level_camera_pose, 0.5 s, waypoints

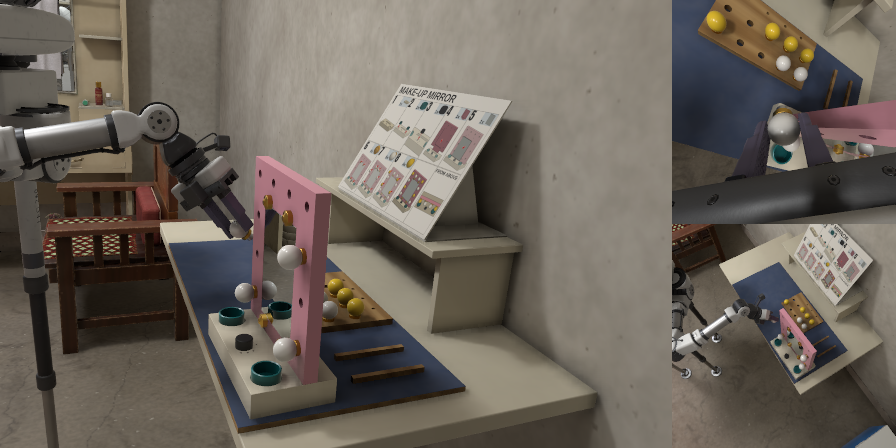R -153 307 973, 62 79 6, 71 -53 -46, 32. Base. Camera 501, 2 28 96, 100 -7 0
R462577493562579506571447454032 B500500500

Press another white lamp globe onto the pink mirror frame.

R456569475580552529547474416024
